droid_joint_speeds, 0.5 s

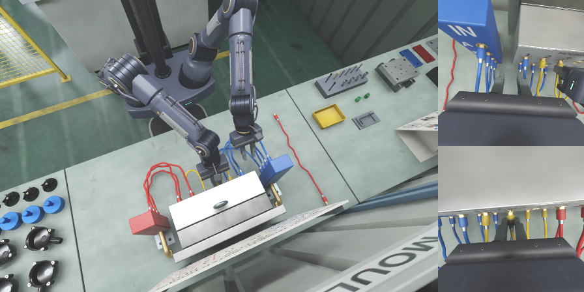R joints -33 57 -11 66 -24 48 39, 629 26 153, 37 0 -93, 0 -100 0, 15. L joints -10 30 -1 93 -40 35 33, 594 176 208, 50 0 -87, 0 -100 0, 26. Torso joints 510. Base. Camera 819 -55 1019, -35 16 -92, 39 92 1

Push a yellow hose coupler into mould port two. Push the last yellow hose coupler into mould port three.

[0.01, 0.01, 0.00, -0.02, 0.00, 0.01, -0.01, 1.00, 0.00, 0.01, 0.00, -0.01, 0.00, 0.00, 0.00, 0.76, 0.000, 0.000, 0.000, 0.000]
